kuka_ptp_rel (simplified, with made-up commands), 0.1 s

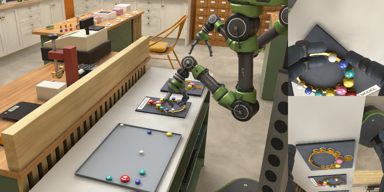R joints 9 42 76 35 -93 153, 700 -231 992, -14 22 -97, -84 -54 0, 126, tips 0 -75 146, 12 74 147, -12 74 147. L joints 13 -15 138 -32 -98 -132, 345 335 890, 0 -3 -100, 31 95 -3, 25, tips 0 22 130, 12 -21 130, -12 -21 131. Torso joints 595. Base. Camera -712 1380 1608, 72 -57 -41, -62 -79 0

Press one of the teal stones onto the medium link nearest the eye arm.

L: PTP_REL {A1 4.54, A2 -0.56, A3 0.22, A4 0.81, A5 1.64, A6 -1.46}
